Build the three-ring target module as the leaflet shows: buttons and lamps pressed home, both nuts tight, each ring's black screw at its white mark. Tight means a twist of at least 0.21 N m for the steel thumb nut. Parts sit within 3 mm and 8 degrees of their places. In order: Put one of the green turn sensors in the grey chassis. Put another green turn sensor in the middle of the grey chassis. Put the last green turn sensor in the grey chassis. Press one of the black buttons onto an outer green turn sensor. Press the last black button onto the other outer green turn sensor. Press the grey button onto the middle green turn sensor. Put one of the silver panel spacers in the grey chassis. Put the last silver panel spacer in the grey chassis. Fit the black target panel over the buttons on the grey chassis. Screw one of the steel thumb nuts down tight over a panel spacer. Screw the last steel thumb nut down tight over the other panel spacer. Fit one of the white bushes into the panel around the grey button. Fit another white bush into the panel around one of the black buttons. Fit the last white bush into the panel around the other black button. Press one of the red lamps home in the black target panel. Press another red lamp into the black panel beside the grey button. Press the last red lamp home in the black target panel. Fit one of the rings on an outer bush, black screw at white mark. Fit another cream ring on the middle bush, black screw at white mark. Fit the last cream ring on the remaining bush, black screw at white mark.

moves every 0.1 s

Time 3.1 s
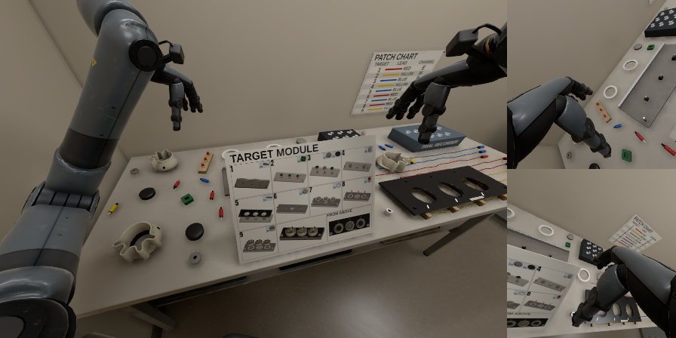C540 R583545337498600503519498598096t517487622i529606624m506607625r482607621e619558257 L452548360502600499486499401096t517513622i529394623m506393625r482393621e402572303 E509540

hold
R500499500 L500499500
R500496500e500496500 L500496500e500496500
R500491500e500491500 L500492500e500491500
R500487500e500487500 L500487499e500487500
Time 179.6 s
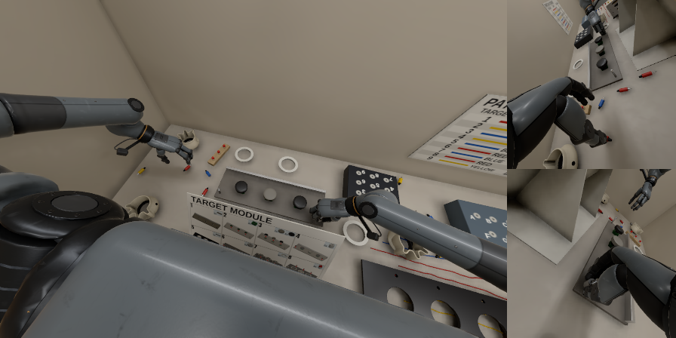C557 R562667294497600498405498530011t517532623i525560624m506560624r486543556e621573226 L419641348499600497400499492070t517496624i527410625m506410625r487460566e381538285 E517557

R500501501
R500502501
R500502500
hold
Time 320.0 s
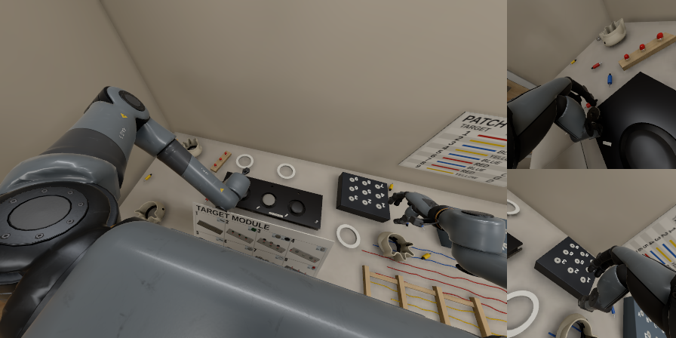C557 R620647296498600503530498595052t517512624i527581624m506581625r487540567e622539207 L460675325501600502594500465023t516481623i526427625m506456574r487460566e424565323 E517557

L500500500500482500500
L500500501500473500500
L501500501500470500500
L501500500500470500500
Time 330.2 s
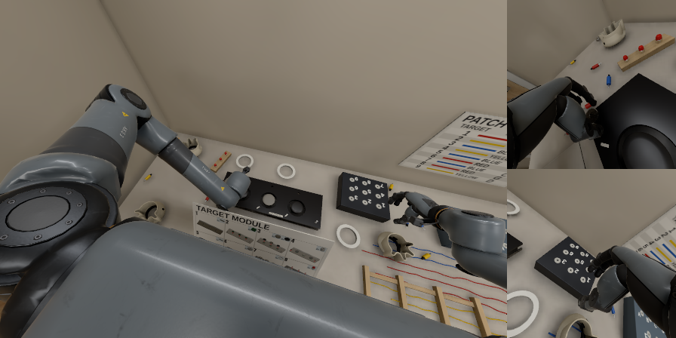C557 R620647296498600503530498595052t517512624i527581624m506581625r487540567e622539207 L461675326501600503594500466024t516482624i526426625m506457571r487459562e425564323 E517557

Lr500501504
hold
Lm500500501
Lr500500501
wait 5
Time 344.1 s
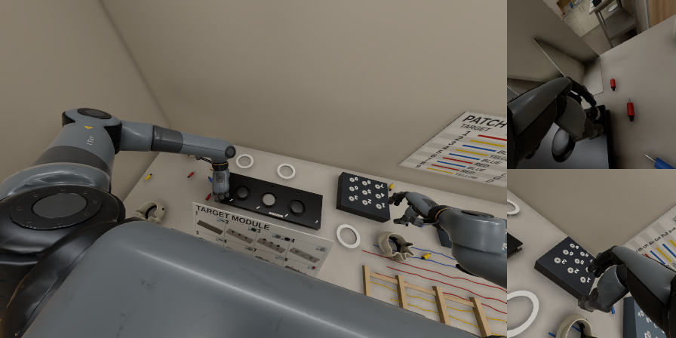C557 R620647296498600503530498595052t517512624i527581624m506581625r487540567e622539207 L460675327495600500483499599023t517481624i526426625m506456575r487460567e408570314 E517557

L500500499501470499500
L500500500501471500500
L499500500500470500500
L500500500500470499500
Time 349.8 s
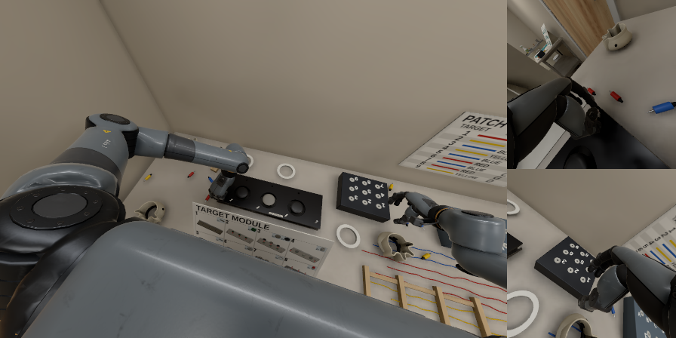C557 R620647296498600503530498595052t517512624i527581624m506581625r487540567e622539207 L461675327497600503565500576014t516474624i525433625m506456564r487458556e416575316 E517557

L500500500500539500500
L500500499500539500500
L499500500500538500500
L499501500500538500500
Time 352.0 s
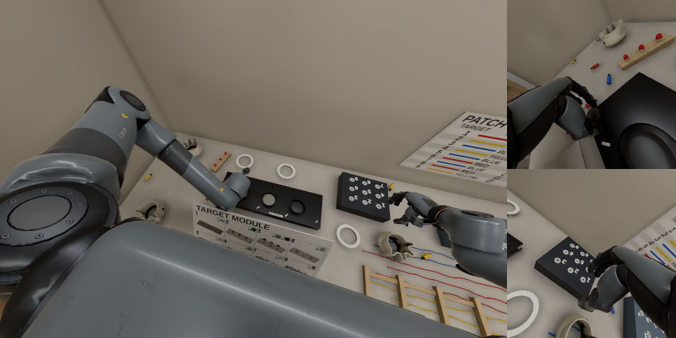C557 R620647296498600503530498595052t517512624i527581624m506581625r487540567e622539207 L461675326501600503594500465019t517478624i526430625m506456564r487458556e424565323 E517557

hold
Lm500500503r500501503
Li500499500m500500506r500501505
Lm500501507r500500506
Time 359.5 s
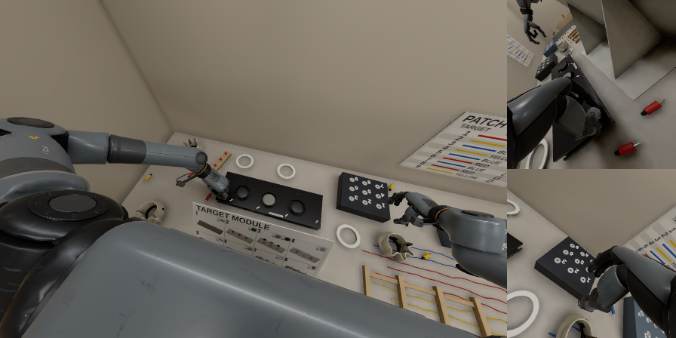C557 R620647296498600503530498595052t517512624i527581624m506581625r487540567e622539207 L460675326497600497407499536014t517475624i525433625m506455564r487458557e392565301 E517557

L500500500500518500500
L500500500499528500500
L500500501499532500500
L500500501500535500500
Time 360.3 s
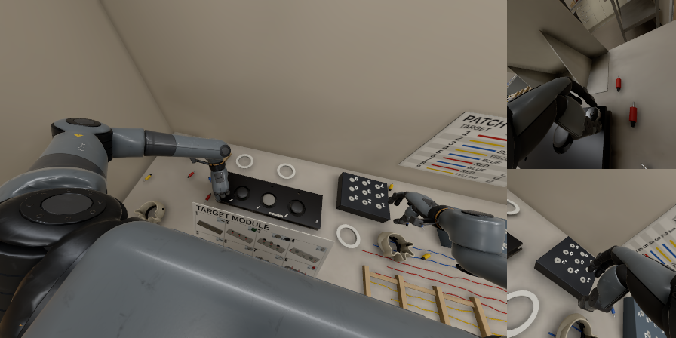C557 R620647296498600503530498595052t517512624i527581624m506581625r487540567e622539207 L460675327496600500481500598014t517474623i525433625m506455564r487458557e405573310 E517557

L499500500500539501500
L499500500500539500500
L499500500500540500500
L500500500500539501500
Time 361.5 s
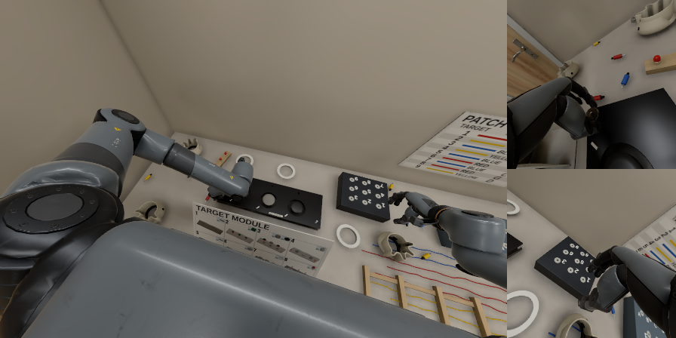C557 R620647296498600503530498595052t517512624i527581624m506581625r487540567e622539207 L461675326499600503600501503014t516475623i525433625m506455564r487458557e419574318 E517557

L500500500500517500500
L500500500500516500500
L500500500500516499500
L500500500500516499500
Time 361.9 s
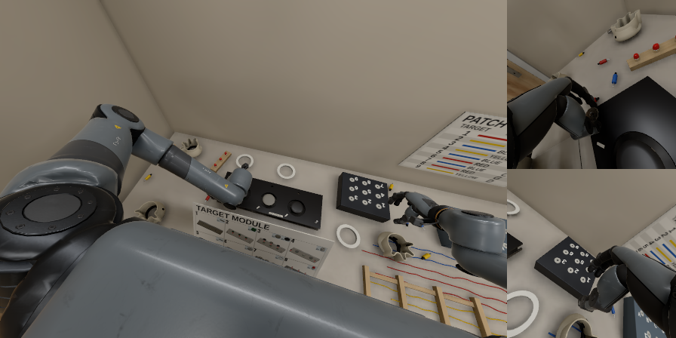C557 R620647296498600503530498595052t517512624i527581624m506581625r487540567e622539207 L461675326501600503598500478014t516475623i525433625m506455564r487458557e419572319 E517557

L500500500500516500500
L499500500500512500500
hold
hold
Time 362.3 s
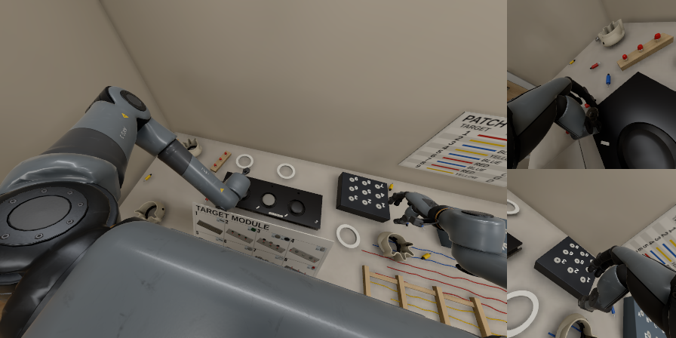C557 R620647296498600503530498595052t517512624i527581624m506581625r487540567e622539207 L461675326501600503594500465014t516475623i525433625m506455564r487458557e424565323 E517557

hold
Lt501494499i499505499r500499500e508495504
Lt500498500i500501500
Lt500501500i500499500r500501500
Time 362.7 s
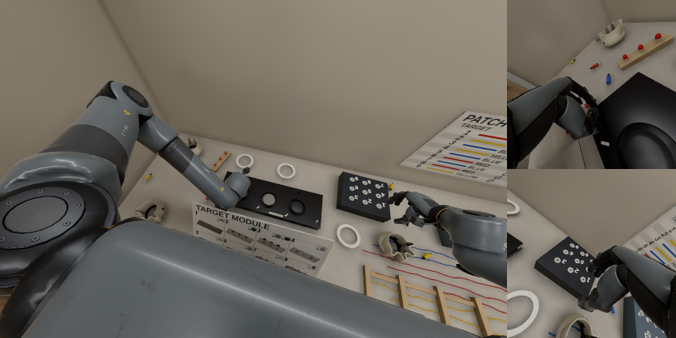C557 R620646296498600503530498595052t517512624i527581624m506581625r487540567e622539207 L461675326501600503594500465015t516476624i525433625m506455564r486458557e426563324 E517557

L500500500t500501500i500498500r500501500
Lt500502500i500498500
Lt500502500i500497500
Lt500504500i500497500
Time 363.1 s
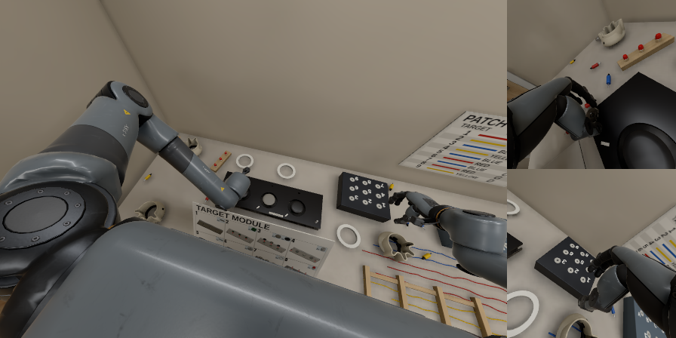C557 R620646296498600503530498595052t517512624i527581624m506581625r487540567e622539207 L461675326501600503594500465019t516478624i526430625m506455564r487459557e426563324 E517557

hold
Li500498500m500501504r500501504
Lm500500506r500501505
Lt501500500m500500506r500501508
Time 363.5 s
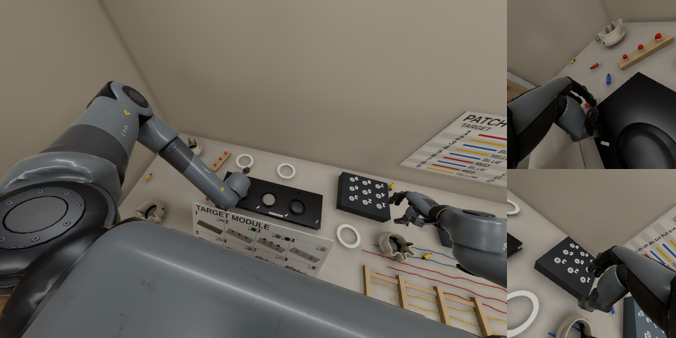C557 R620646296498600503530498595052t517512624i527581624m506581625r487540567e622539207 L461675326501600503594500465022t516481624i526428625m506456569r487460561e426563324 E517557

Li500499500m500500506
Lm500501505r500500504
Lr500500502
Lm500500502
Lr500500501
hold
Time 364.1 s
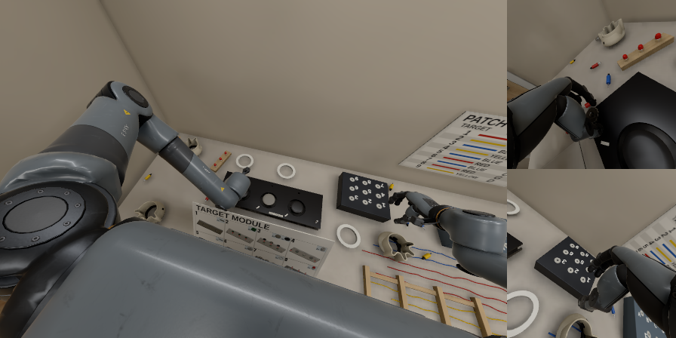C557 R620646296498600503530498595052t517512624i527581624m506581625r487540567e622539207 L461675326501600503594500465022t517480624i526427625m506456575r487460566e426563324 E517557

hold
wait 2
L500500500500495500500t500504500i500497500
L500500500500488500500t500505500i501495500
L500500501500481500500
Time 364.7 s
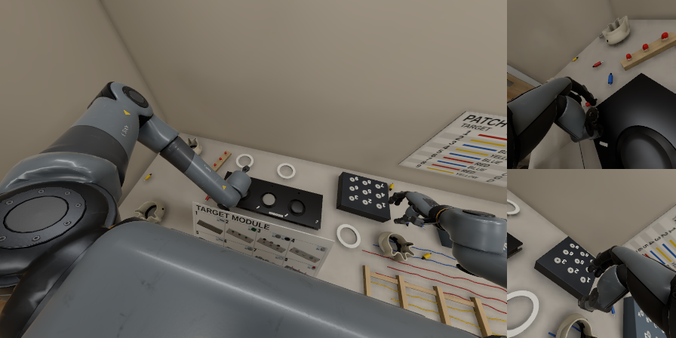C557 R620646296498600503530498595052t517512624i527581624m506581625r487540567e622539207 L461675326501600503596500470025t517482624i526425625m506456575r487460566e426563324 E517557

L500500501500476500500
L500500501500472501500
L500500500500468500500
L500500499500466500500
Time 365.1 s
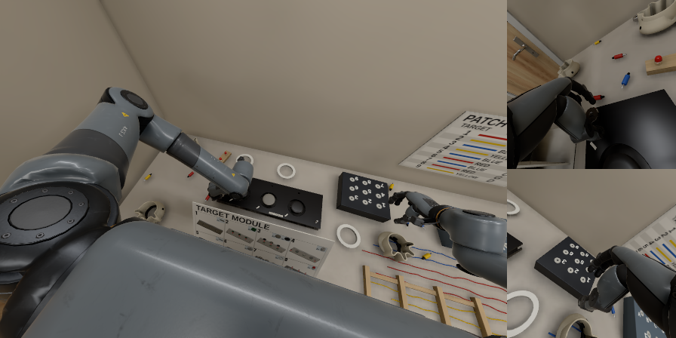C557 R620646296498600503530498595052t517512624i527581624m506581625r487540567e622539207 L461675326499600503600500509030t517485624i526422625m506456575r487460566e425566323 E517557

L499500499499466500500
L500500500499467500500
L500500501500467500500
L499500501500467500500
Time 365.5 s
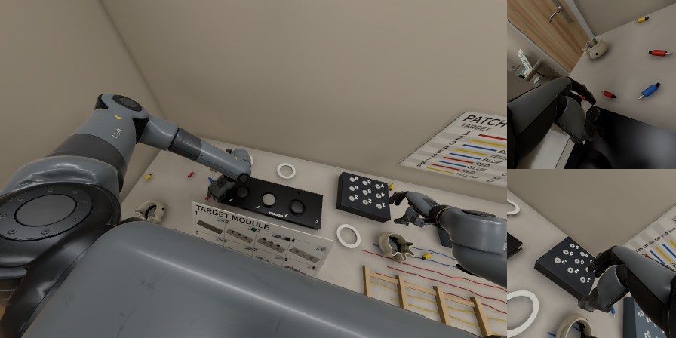C557 R620646296498600503530498595052t517512624i527581624m506581625r487540567e622539207 L461675327498600502578500563030t517485624i526422625m506456575r487460566e422568322 E517557

L499500500500467500500e490500496
L500499500500466500500
L500499500500466499500
L499500500500467499500
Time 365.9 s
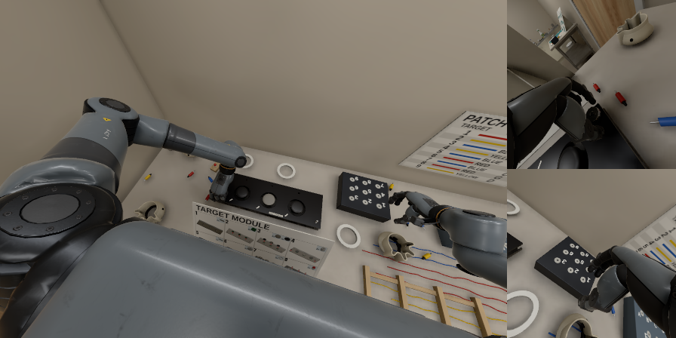C557 R620646296498600503530498595052t517512624i527581624m506581625r487540567e622539207 L460675327497600501536500593030t517485624i526422625m506456575r487460566e417568319 E517557

L500500500499467500500e486498493
L500500500499467500500
L500500500500466499500
L499500500500467499500
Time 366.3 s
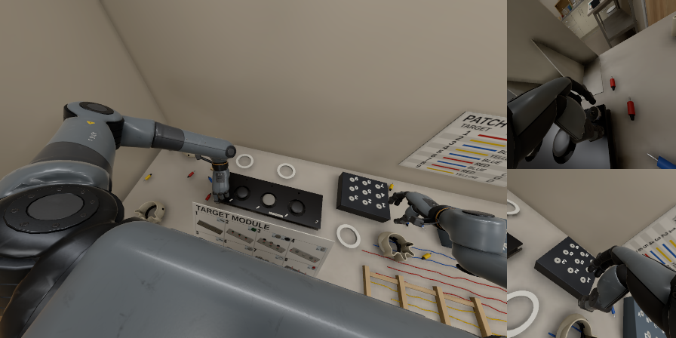C557 R620646296498600503530498595052t517512624i527581624m506581625r487540567e622539207 L460675327497600499485500599030t517485624i526422625m506456575r487460566e410568315 E517557

L499500499500468500500e482494490
L499500499500473500500
L500500500500479499500
L501500500501482499500
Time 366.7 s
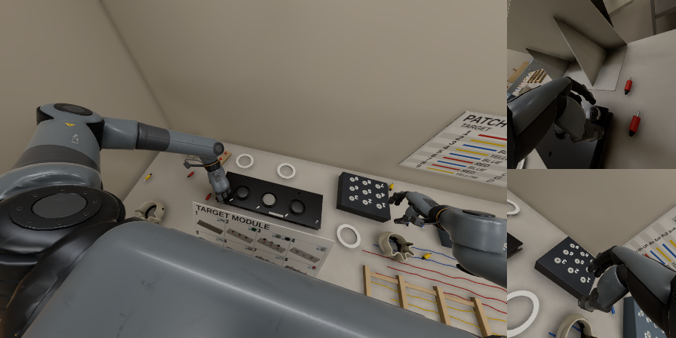C557 R620646296498600503530498595052t517512624i527581624m506581625r487540567e622539207 L460675327497600498446500584030t517485624i526422625m506456575r487460566e403566311 E517557

L501500500501484500500
L502500501500485500500
L502501501500486500500
L501501500500489499500
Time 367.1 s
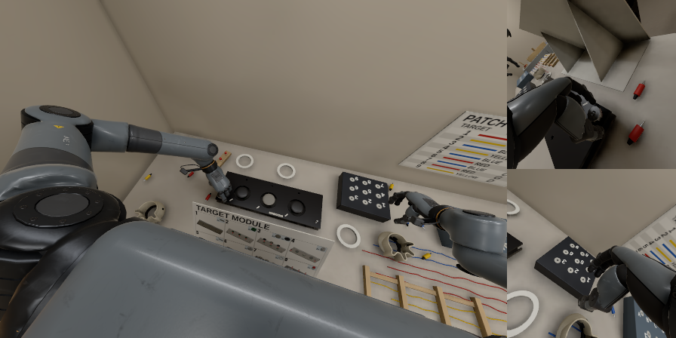C557 R620646296498600503530498595052t517512624i527581624m506581625r487540567e622539207 L461675327497600498428500569030t517485624i526422625m506456575r487460566e400565309 E517557

L501500501501493499500e498496499
L500500501501497500500
L500500500500499500500
hold
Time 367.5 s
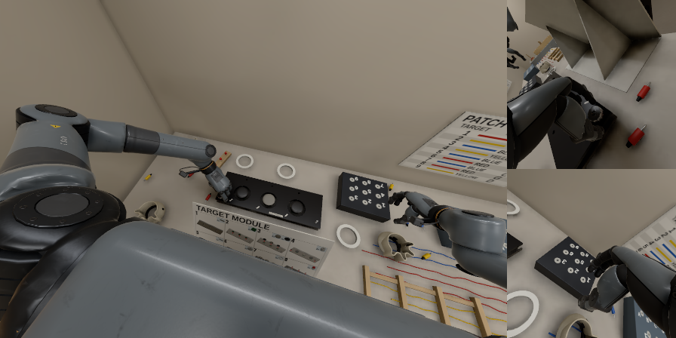C557 R620646296498600503530498595052t517512624i527581624m506581625r487540567e622539207 L461675327498600498423500564030t517485624i526422625m506456575r487460566e399564308 E517557

hold
L500499500t500496500i500503500
L500499499500500501500t500493500i500505500
Lt500494500
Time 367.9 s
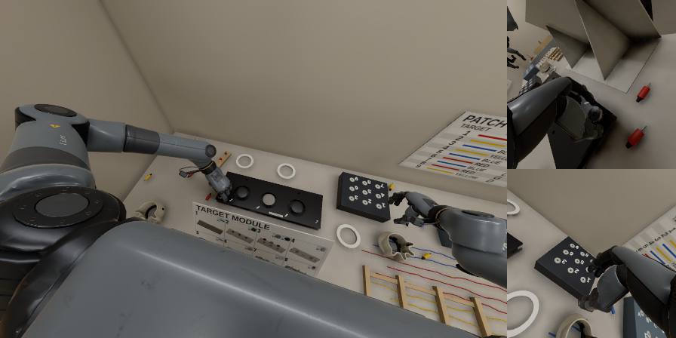C557 R620646296498600503530498595052t517512624i527581624m506581625r487540567e622539207 L461675327497600498423499564024t517481624i526425625m506456575r487460566e399564308 E517557

Lt500495500i500504500
Lt500496500i500504500
Li500504500
Lt500496500i500504500
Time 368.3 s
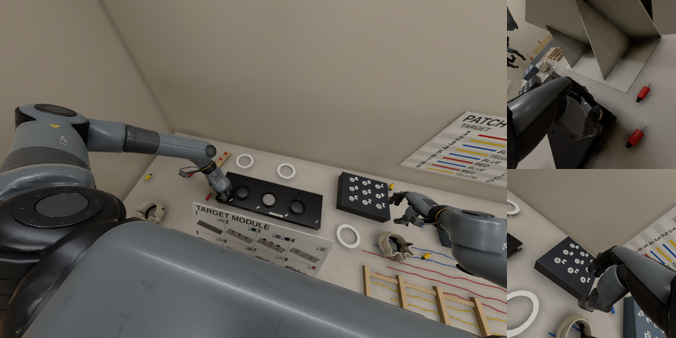C557 R620646296498600503530498595052t517512624i527581624m506581625r487540567e622539207 L461675327497600498423499564018t517477624i526430625m506456575r487460566e399564308 E517557

Lt500501500i500504500
Li500504500
Lt500496499
L500500500500501500500t501486497i499511497m500500498r500500498
L500500501500506500500t502477494i499519493m500500497r500500497
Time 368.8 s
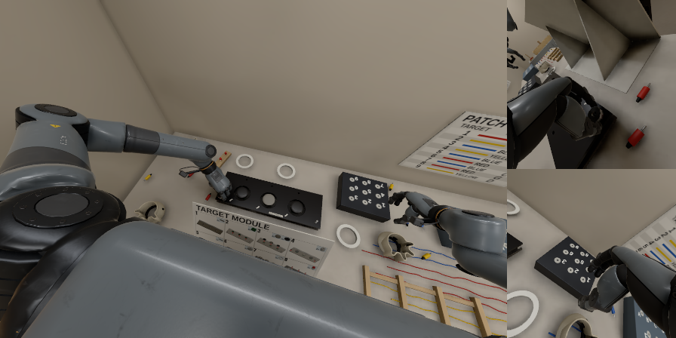C557 R620646296498600503530498595052t517512624i527581624m506581625r487540567e622539207 L461675327497600498424499565015t517476623i525433625m506456574r487460566e399564309 E517557

L501499500500512500500t502476493i498521492
L501499500501515500500t503476493i498522492m500500497r500500497
L501499501501515500500m500500497r500500497
L502499501500515500500m500500497
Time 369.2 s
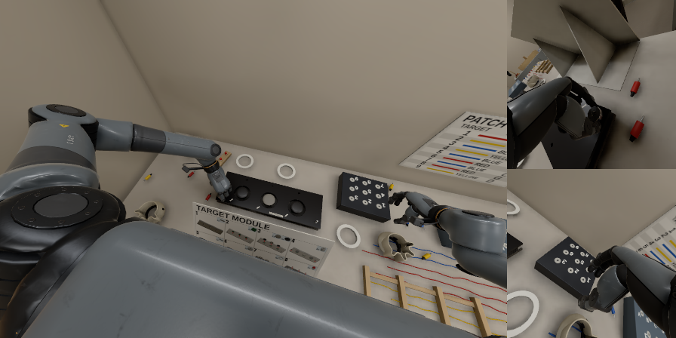C557 R620646296498600503530498595052t517512624i527581624m506581625r487540567e622539207 L461675327497600499440499580013t515475623i525434624m506456570r487460562e402565310 E517557

L501499500500516500500m500500497r500500497
L501499500500516500500
L501499500500515500500t505477493m500500497r500499497
L501499500500515500500e510500507
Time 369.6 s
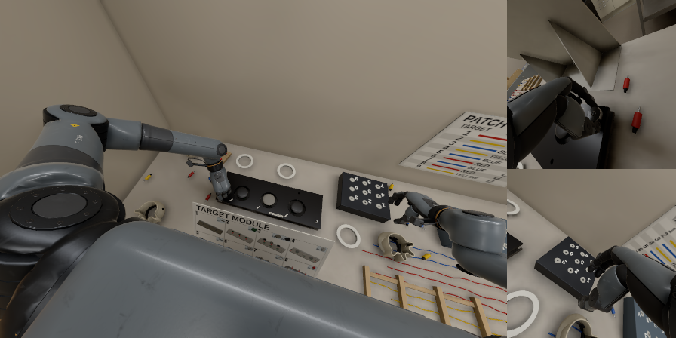C557 R620646296498600503530498595052t517512624i527581624m506581625r487540567e622539207 L461675326498600500460499592013t515475623i525434625m506456567r487459559e405567312 E517557

L501499500500515500500m500500497r500499498
L501499500500515500500
L501499500501516500500
L501500499501516500500m500499499r500499499
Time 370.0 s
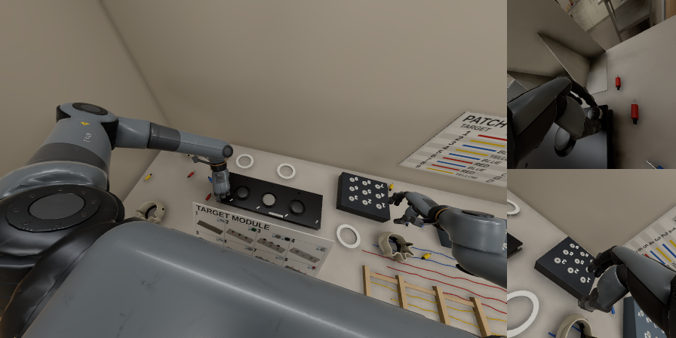C557 R620646296498600503530498595052t517512624i527581624m506581625r487540567e622539207 L461675326498600501482499598013t516475623i525434625m506456564r487459557e409568315 E517557

L501500499500515500500
L501499500500515500500
L501499499500515501500
L501499499500515501500
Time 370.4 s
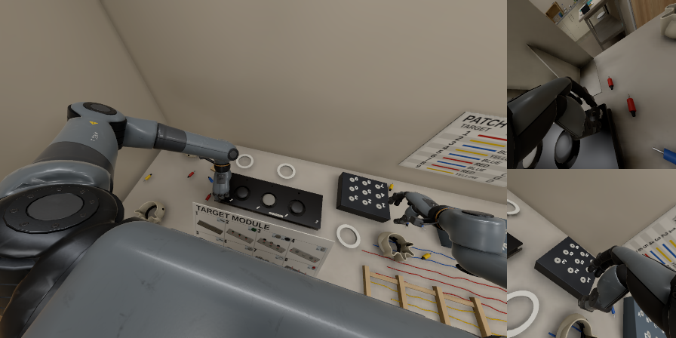C557 R620646296498600503530498595052t517512624i527581624m506581625r487540567e622539207 L461675326498600501501499600014t516475623i525434625m506455564r486458556e412569317 E517557

L501500499500516500500e509498505
L500500499500516500500
L500499499500515500500
L500499499500515500500
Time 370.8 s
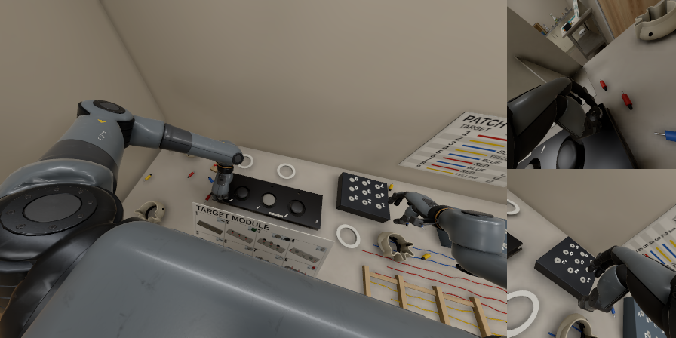C557 R620647296498600503530498595052t517512624i527581624m506581625r487540567e622539207 L461675326498600501527499596014t517475623i525434625m506455564r486458556e416569318 E517557

L500499500500515500500
L500499500501515500500
L500499500501516500500
L500500500500516500500
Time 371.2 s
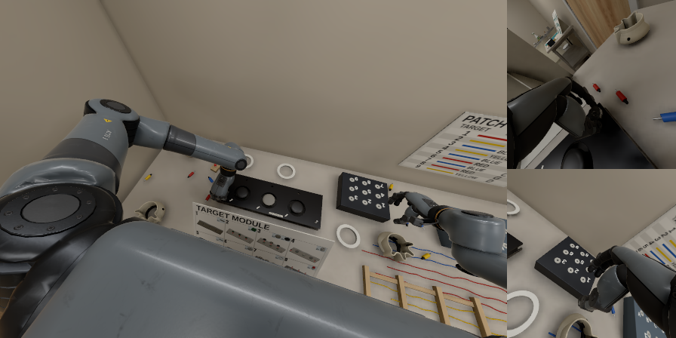C557 R620647296498600503530498595052t517512624i527581624m506581625r487540567e622539207 L461675326499600502549499587014t517475623i525433625m506455564r486458556e418569320 E517557

L500500500500515500500
L500500500500515500500e507497504
L500500500500515500500
L500500500500515500500
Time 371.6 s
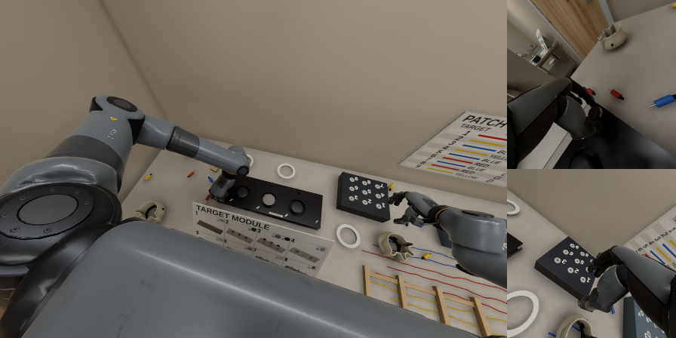C557 R620646296498600503530498595052t517512624i527581624m506581625r487540567e622539207 L461675325499600502567499574014t517475623i525433625m506455564r486458556e421568321 E517557

L500500500501515500500
L500500500501511500500
L500500500500507500500
L500500500500506500500
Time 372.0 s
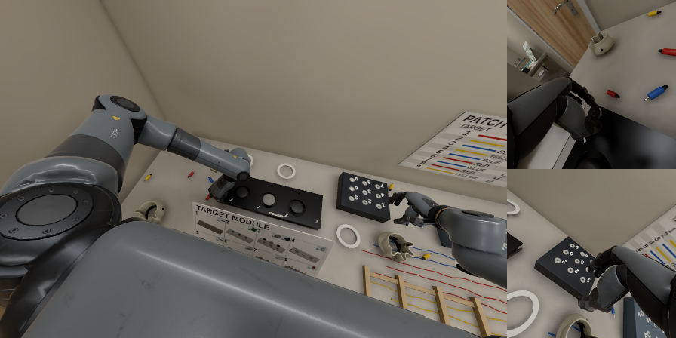C557 R620646296498600503530498595052t517512624i527581624m506581625r487540567e622539207 L461675325499600502577499564014t518474623i525433625m506455564r486458556e422568321 E517557

L500500500500506500500
L500500500500505500500
L500500500500506500500
L500500500500510500500
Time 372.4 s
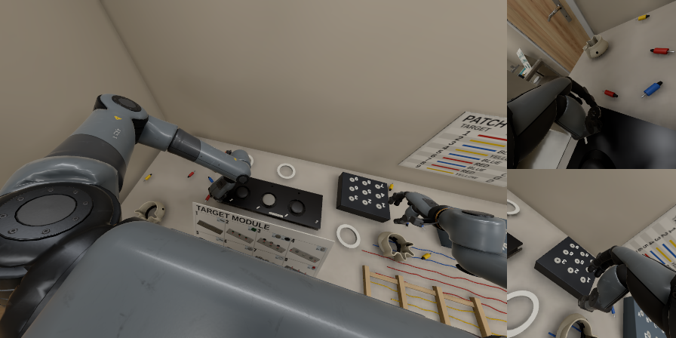C557 R620646296498600503530498595052t517512624i527581624m506581625r487540567e622539207 L461675325499600502583499556014t518474623i525433625m506455564r486458556e423568322 E517557

L499499499500512500500
L499499499500511500500
L500500500500508500500t500478493r500499500
L500500500500506500500
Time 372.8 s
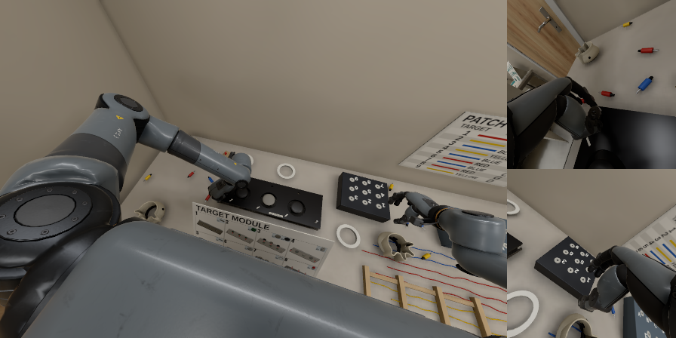C557 R620647296498600503530498595052t517512624i527581624m506581625r487540567e622539207 L461675325500600502590499544014t519474623i525433625m506455564r486457556e423568322 E517557

L500500500501505500500
L500500500500505500500
L500500500500505500500
L500500500500506500500
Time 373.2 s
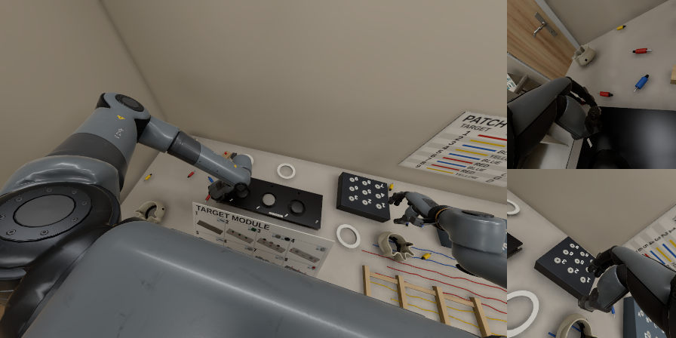C557 R620647296498600503530498595052t517512624i527581624m506581625r487540567e622539207 L461675325500600502593499537013t518474623i525433625m506455564r486457556e424568322 E517557

L500500500500506500500
L500500500500505500500
L500500500500505500500
L500500500500506500500
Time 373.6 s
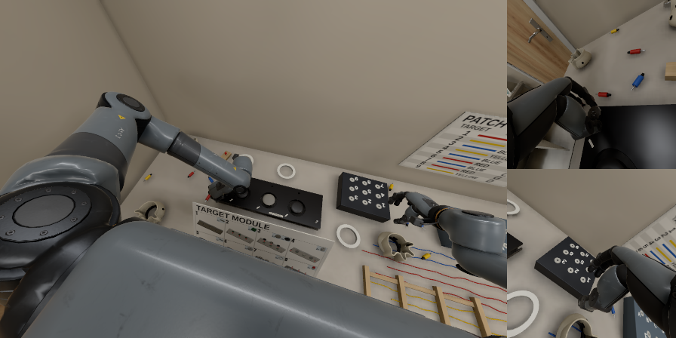C557 R620646296498600503530498595052t517512624i527581624m506581625r487540567e622539207 L461675325500600502595499530013t518474623i525433625m506455564r486457556e424567322 E517557

L500500500500506500500
L500500500500506500500
L499500500500506500500
L499500500500506500500t499478494
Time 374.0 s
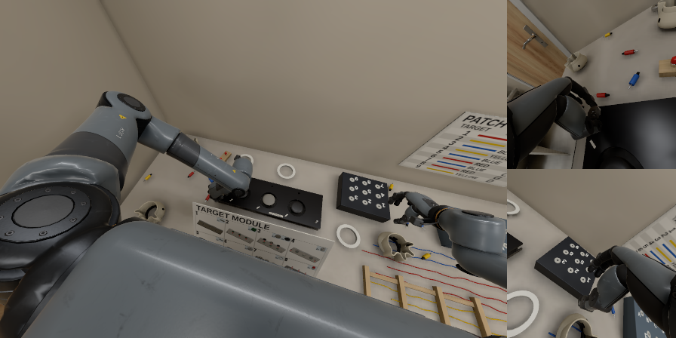C557 R620646296498600503530498595052t517512624i527581624m506581625r487540567e622539207 L461675325500600502597499523014t518474623i525433625m506455564r486457556e424567322 E517557

L500500500500505500500
L500500500500505500500
L499500499500506499500
L499500499500506500500
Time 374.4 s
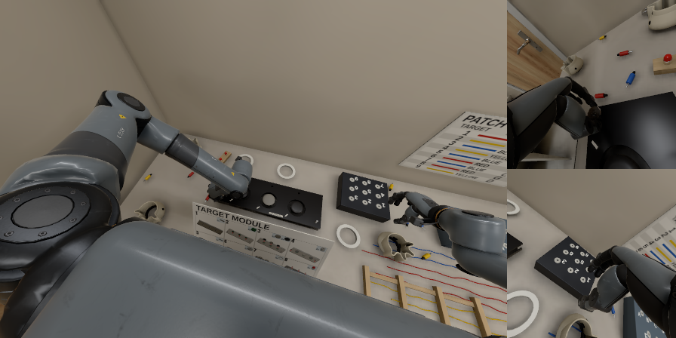C557 R620646296498600503530498595052t517512624i527581624m506581625r487540567e622539207 L461675325501600502599499515014t517474624i525434625m506455564r486457556e424567322 E517557

L500500500500506500500
L500500500500506500500
L500500500501505500500
L500500500501505500500
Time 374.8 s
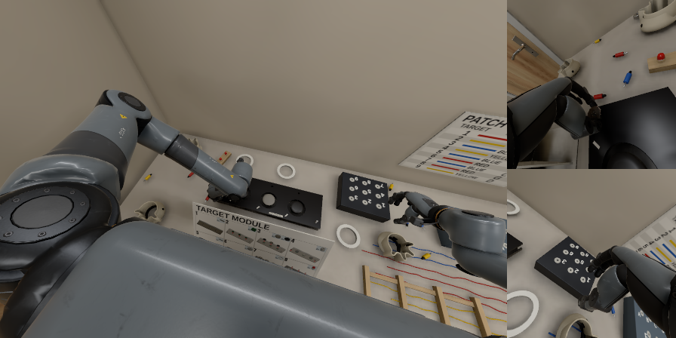C557 R620646296498600503530498595052t517512624i527581624m506581625r487540567e622539207 L461675325501600503600499508014t517474624i525434625m506455564r486457556e424567323 E517557

L500500500500506500500
L500500500500506500500
L500500500500506500500
L500500500500506500500e503497502
